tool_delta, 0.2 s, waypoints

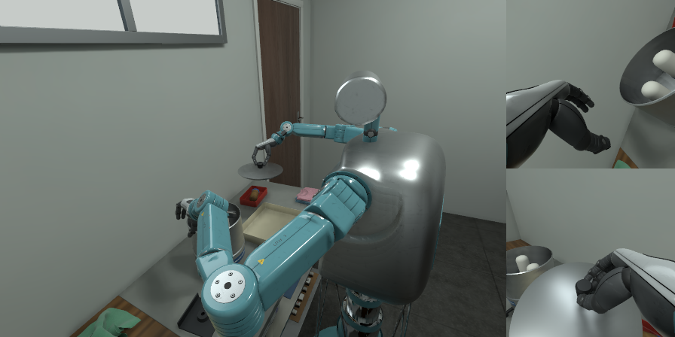R -5 480 1129, -22 80 -56, -96 -9 26, 22, tips 15 27 124, 21 67 125, 4 60 125. L -267 485 671, -45 88 14, 49 37 -79, 63, tips 15 -8 125, 21 -86 126, 4 -86 125. Base. Camera 851, -4 41 91, 100 9 0

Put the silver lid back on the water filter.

R500500499500500500486t501509498i499495499m500497499 L469516493507496507499t500500500m499500500 B500500500
